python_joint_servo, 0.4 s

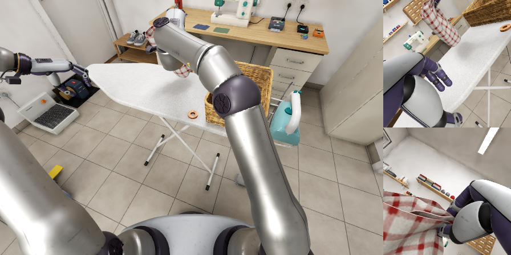R joints -36 56 47 63 -42 -82, 771 59 1172, 86 -6 -51, 51 -3 86, 0, tips 18 41 138, 23 59 139, 5 57 140, -12 53 134. L joints 24 32 48 29 78 -77, 554 443 1036, 14 -15 -98, -67 71 -21, 52, tips 17 -17 137, 26 -86 138, 6 -86 138, -15 -86 134. Camera 45 0 1436, 61 0 -79, -1 -100 0
right.servo_j([-0.622, 0.976, 0.824, 1.101, -0.738, -1.424])
right.gripper.move(0.000)
right.move_thumb(0.018, 0.041, 0.138)
right.move_index(0.023, 0.059, 0.139)
right.move_middle(0.005, 0.057, 0.140)
right.move_ring(-0.012, 0.053, 0.134)
left.servo_j([0.419, 0.554, 0.839, 0.509, 1.367, -1.346])
left.gripper.move(0.052)
left.move_thumb(0.017, -0.017, 0.137)
left.move_index(0.026, -0.086, 0.138)
left.move_middle(0.006, -0.086, 0.138)
left.move_ring(-0.015, -0.086, 0.134)

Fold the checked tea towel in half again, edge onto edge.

right.servo_j([-0.643, 1.016, 0.838, 1.112, -0.856, -1.400])
right.move_thumb(0.023, 0.087, 0.113)
right.move_index(0.021, 0.032, 0.126)
right.move_middle(0.005, 0.039, 0.130)
left.gripper.move(0.053)
left.move_thumb(0.017, -0.016, 0.137)
left.move_ring(-0.015, -0.087, 0.134)
